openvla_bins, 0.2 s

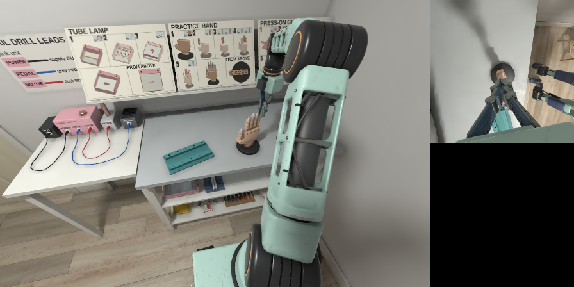R 216 -144 755, 0 70 72, 49 63 -61, 2. Camera 662, 0 -69 -72

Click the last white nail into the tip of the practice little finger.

127 130 132 128 128 128 0
